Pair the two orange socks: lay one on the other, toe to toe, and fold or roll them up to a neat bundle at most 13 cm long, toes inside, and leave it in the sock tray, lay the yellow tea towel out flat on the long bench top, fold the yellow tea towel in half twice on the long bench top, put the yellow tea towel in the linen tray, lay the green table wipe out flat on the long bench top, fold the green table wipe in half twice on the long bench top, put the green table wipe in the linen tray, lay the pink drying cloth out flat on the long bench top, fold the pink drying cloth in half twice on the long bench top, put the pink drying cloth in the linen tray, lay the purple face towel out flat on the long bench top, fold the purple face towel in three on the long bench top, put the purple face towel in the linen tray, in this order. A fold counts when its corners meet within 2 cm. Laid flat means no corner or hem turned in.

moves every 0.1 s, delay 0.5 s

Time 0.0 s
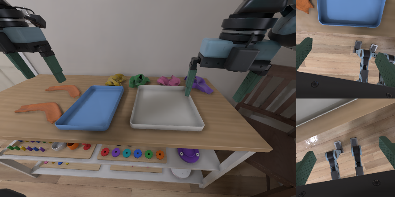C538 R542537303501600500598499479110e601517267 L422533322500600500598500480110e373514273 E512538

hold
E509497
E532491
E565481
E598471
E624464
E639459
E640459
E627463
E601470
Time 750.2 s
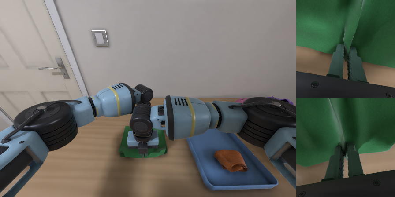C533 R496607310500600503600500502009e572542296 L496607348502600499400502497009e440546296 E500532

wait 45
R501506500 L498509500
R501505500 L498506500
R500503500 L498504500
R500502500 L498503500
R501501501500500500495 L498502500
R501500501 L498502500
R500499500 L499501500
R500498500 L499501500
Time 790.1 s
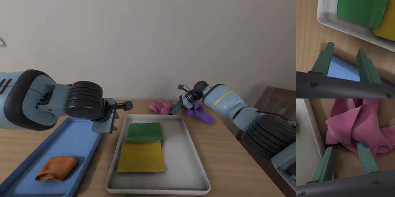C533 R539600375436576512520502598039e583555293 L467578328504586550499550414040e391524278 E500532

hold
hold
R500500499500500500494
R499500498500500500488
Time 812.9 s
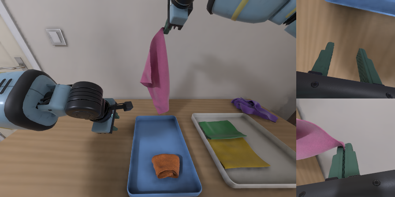C533 R521494377484556581501418557001e570500282 L467578328504586550499550414040e389523278 E500532

B499535499
B499533499
B499532499
B499531500
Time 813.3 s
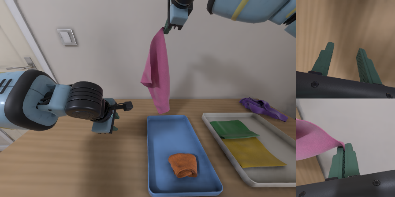C533 R521494377484556581501418557001e571500282 L467578328504586550499550414040e389523278 E500532

B499530500
B499528499
B500526499
B500525499
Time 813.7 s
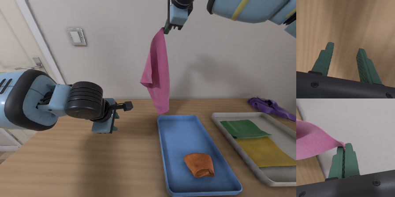C533 R521494377484556581501418557001e571500282 L467578328504586550499550414040e389523278 E500532

B499523500
B499521500
B500519500
B500518499
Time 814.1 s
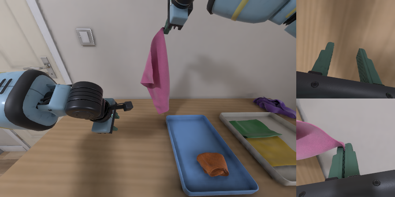C533 R521494377484556581501418557001e571500282 L467578328504586550499550414040e390523278 E500532

B500516499
B499514499
B499511500
B500509500
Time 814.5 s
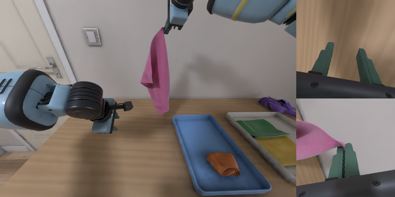C533 R521494377484556581501418557001e573500282 L467578328504586550499550414040e391523278 E500532

B500507500
B500505500
B500503500
hold
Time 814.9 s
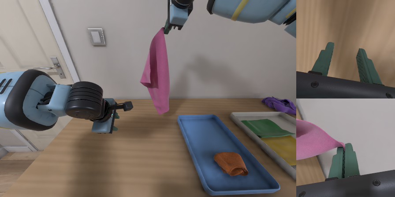C533 R521494377484556581501418557001e572500282 L467578328504586550499550414040e391523278 E500532

hold
hold
hold
hold
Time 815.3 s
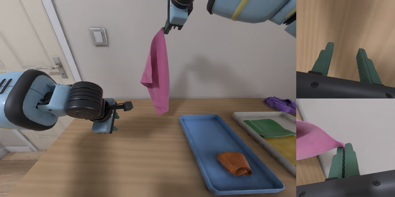C533 R521494377484556581501418557001e573500282 L467578328504586550499550414040e391523278 E500532

hold
hold
hold
hold
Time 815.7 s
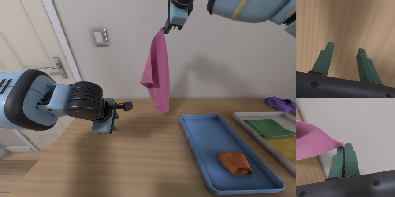C533 R521494377484556581501418557001e573500282 L467578328504586550499550414040e391523278 E500532

hold
hold
hold
hold
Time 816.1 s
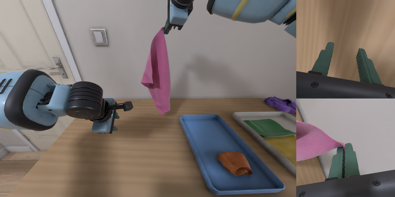C533 R521494377484556581501418557001e573500282 L467578328504586550499550414040e391523278 E500532

hold
hold
hold
hold
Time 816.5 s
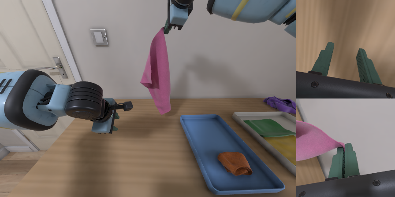C533 R521494377484556581501418557001e573500282 L467578328504586550499550414040e391523278 E500532

hold
hold
hold
hold
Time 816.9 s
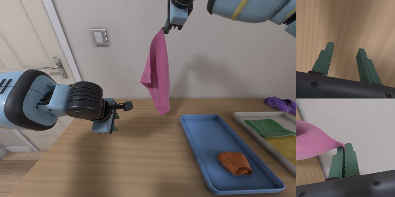C533 R521494377484556581501418557001e573500282 L467578328504586550499550414040e391523278 E500532

hold
hold
hold
hold
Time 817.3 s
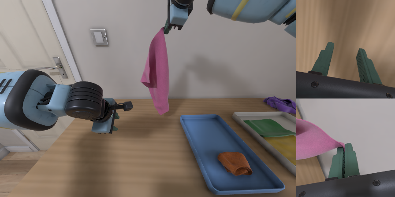C533 R521494377484556581501418557001e573500282 L467578328504586550499550414040e391523278 E500532

hold
hold
hold
hold
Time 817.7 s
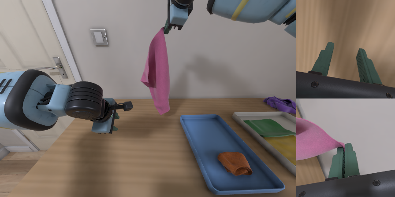C533 R521494377484556581501418557001e573500282 L467578328504586550499550414040e391523278 E500532

L502498500501498496500
L503495500502496493500
L504492500502494490500
L506491500503492487500
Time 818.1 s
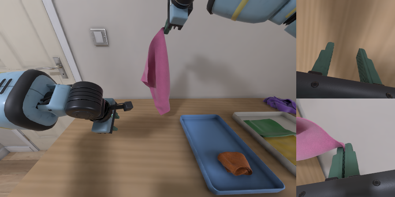C533 R521494377484556581501418557001e573500282 L467578328504586550499550414040e391523278 E500532

L507491500503492486500
L507490500503492486500
L507489501503492485500
L507490500504492486503
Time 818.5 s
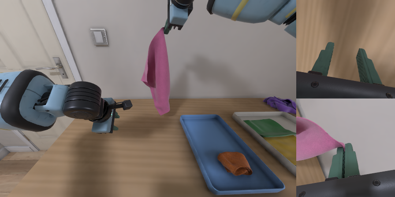C533 R521494377484556581501418557001e573500282 L468577328508585552506552415040e389524277 E500532

L508490501504492486500
L508490501503492486500e495503497
L507489501503492486500
L507488501504492486500
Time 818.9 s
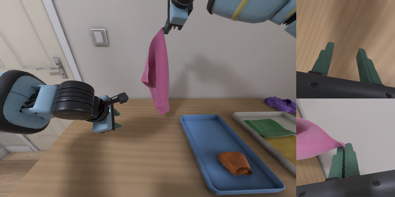C533 R521494377484556581501418557001e573500282 L471572328520579558530551420040e386527275 E500532

L508489501503493486500
L508489501503493486500
L508488501503492486500
L509488501504492486507
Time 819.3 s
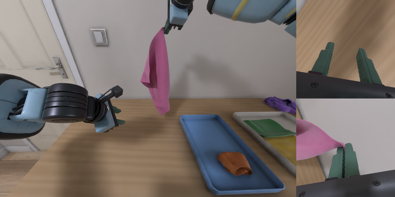C533 R521494377484556581501418557001e573500282 L474568328527572564548548426043e384529273 E500532

L509488501504492486500e503504504
L509488501503492486500
L510488502503492486500
L510488503503492486500
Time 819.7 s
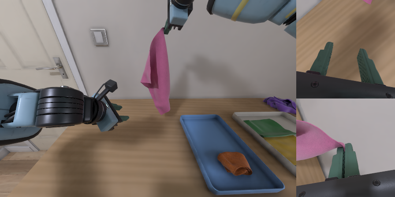C533 R521494377484556581501418557001e573500282 L478562329534561572567537436043e383532274 E500532

L510488503504492486500
L510487503504492486500
L510487503503492486500
L510487503503492487500e512504509
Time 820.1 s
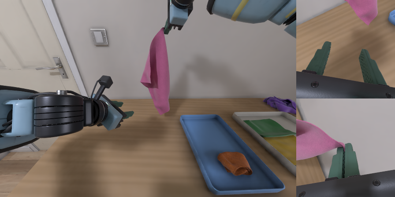C533 R521494377484556581501418557001e573500282 L481558329536551578580526446050e385534276 E500532

Re500500500 L508490502503494490500
L506494501502496493500e507502505
Re498503501 L502499501501498496500
hold
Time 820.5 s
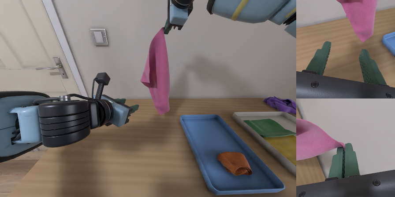C533 R521494377484556581501418557001e573500282 L486552331536539585590511457050e389538280 E500532

hold
hold
hold
hold
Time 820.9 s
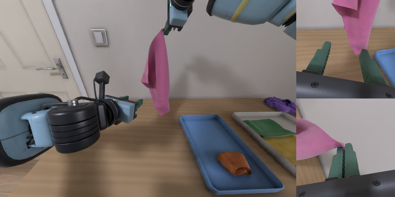C533 R521495377484556581501418557001e573500282 L489549332534532589593499464050e393540282 E500532

hold
hold
hold
hold
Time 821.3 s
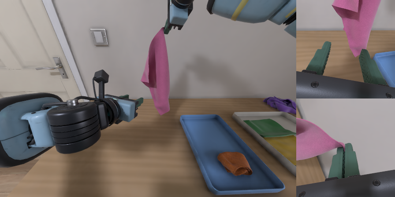C533 R521494377484556581501418557001e573500282 L489548332534531589593499464050e393540282 E500532

hold
hold
hold
L505496502500497500500
L510492506501494500500
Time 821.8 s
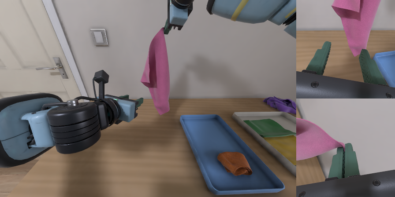C533 R521494377484556581501418557001e573500282 L489548332534531589593499464050e393540282 E500532

L515488510501491500500
L517486514502489500500
L518485517502488500500e539484515
L517487519502487500500
L515491521502486500500
L514495523502486500500
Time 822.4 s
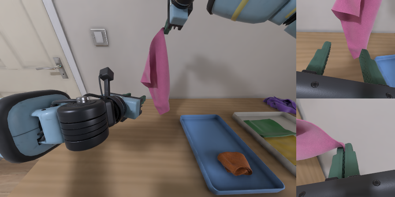C533 R521494377484556581501418557001e573500282 L492545334527530591596499472050e400537286 E500532

L511497525502487499500
L508498526502489499492
L503501527502492500500
L500504526501496500500e510499501
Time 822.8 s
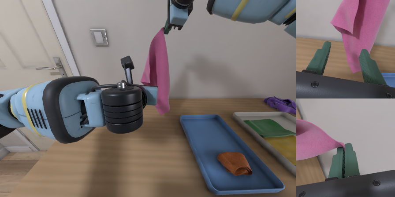C533 R521494377484556581501418557001e573500282 L500540344506527596600500494050e418533292 E500532

L498505521
L498504513500500500500
L499503506
L500501502
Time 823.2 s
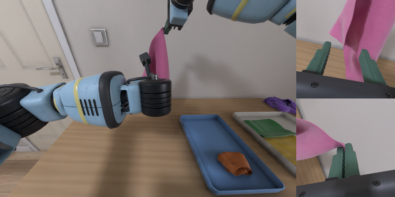C533 R521494377484556581501418557001e573500282 L503539354493525597600499508050e430533294 E500532

hold
hold
hold
hold
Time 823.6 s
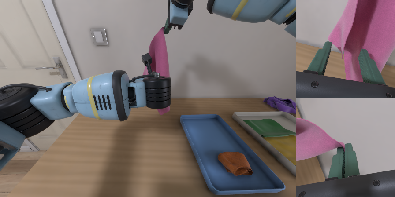C533 R521493377484556581501418557001e573500282 L503541360491525596600499509042e431533294 E500532

L499500500500500500486
L498500500500500500472
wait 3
L500500500500500500486
hold
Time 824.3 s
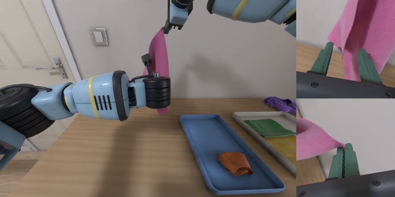C533 R521494377484556581501418557001e572500282 L502541360492525597600499509034e430533294 E500532

hold
hold
hold
hold
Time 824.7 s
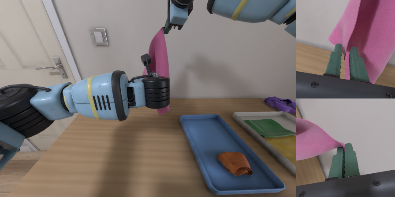C533 R521494377484556581501418557001e572500282 L502541360492525597600499509008e430533294 E500532

hold
R501501500 L496498500499502504500
R501503500499500500500 L491496501498505507500
R502504500 L486494503497507510500
R502505499498501499500 L484494504496508512500
R503505499498501499500 L484492504495509514500
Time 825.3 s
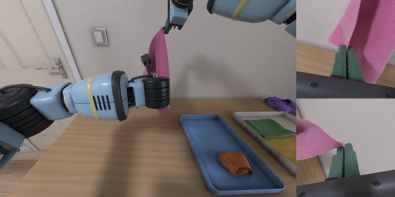C533 R521494377484556581501418557001e572500282 L502541360492525597600499509002e430533294 E500532

R502505499498500499500 L484492503495509514500
R502506500498500499500 L484492503495509514500e479484491
R502506500498501499500 L484492504495509513500
R501507500 L484491505496509513500
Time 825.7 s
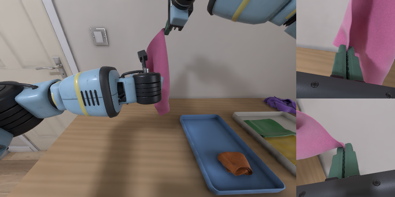C533 R521495376485558580501419559001e573500282 L497539361497528596599513499002e423530293 E500532

R500507500499501499500 L485492505496509514500
R500507500498501499500 L485492505495509514500
R499507499 L486491505495509513500
R499507499498500500500 L486491505495509513500
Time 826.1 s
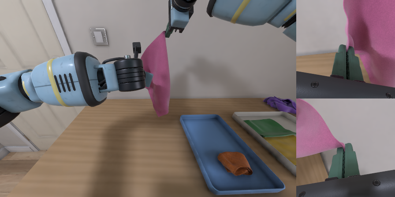C533 R522498376486560578501421561001e573500282 L490535363503535594593533484002e414524289 E500532

R500507498498500499500 L486491505496509514500
R500507498498500499500 L486490506496509514500e493487492
R499507499498501499500 L487490505495509514500
R499507499 L488490505495509513500
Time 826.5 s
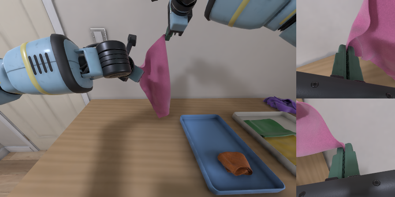C533 R522501376487562577500422563001e573501283 L484532365508542590582549470002e408520286 E500532

R499508498498500499500 L488491505496509513500
R499509499 L488490505496509514500
R498508499498501500500 L488489505496509514500
R498508498498501500500 L488489505495509514500
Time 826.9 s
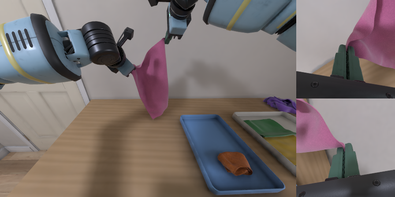C533 R522504375488565575500424565001e573502283 L478528367510550586565562456002e405515283 E500532

R497509498498501499500 L488489505495509514500
R496510498 L490489505496509514500
R496509498498500499500 L490490505496509514500
R496508498 L490490505496509514500
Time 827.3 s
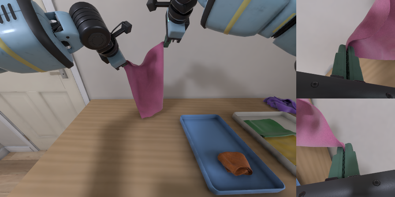C533 R521507375489567574500426567001e573503284 L473523369511558581545570444002e405512282 E500532

R495508498498500499500 L491489505496509513500
R496508498 L493491505497507510500
R498506499 L495494503498504507500
L498497501499502504500
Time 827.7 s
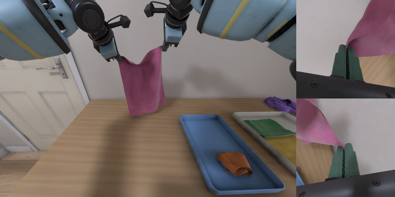C533 R520511374491569572499428569001e573504284 L467518372508566575518573434002e409509282 E500532

hold
hold
hold
hold
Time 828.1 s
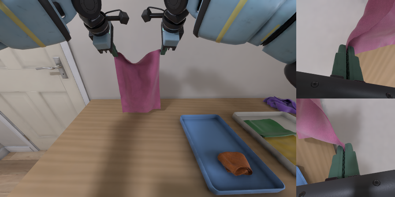C533 R518514373492570571499429570001e572505285 L464515373506570571503571430002e413506282 E500532

hold
hold
hold
hold
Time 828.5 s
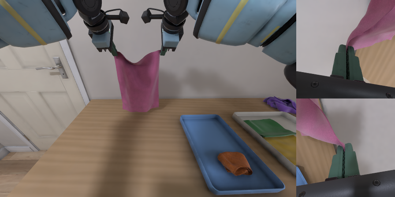C533 R518514373492570571499429570001e572505285 L464515373505570571502571430002e413506282 E500532

hold
hold
hold
hold
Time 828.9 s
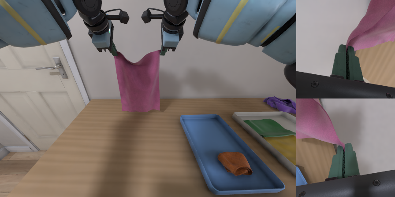C533 R518514373492570571499429570001e572505285 L464515373505570571502571430002e413506282 E500532

hold
hold
hold
hold
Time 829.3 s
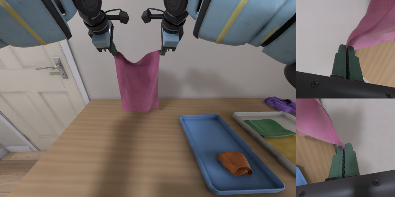C533 R518514373492570571499429570001e572505285 L464515373505570571502571430002e413506282 E500532

hold
hold
hold
hold
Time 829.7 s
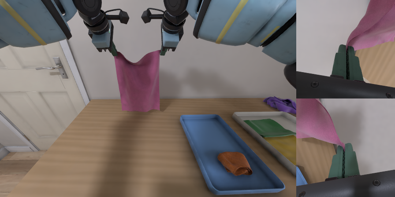C533 R518514373492570571499429570001e572505285 L464515373505570571502571430002e413506282 E500532

hold
hold
hold
hold
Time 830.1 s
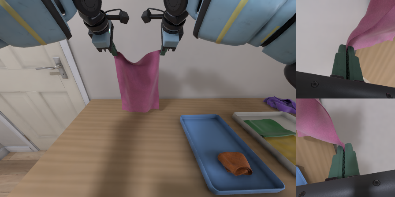C533 R518514373492570571499429570001e572505285 L464515373505570571502571430002e413506282 E500532

hold
hold
hold
hold
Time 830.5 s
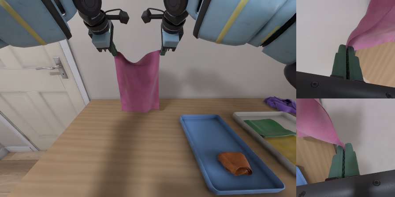C533 R518514373492570571499429570001e572505285 L464515373505570571502571430002e413506282 E500532

hold
hold
hold
hold
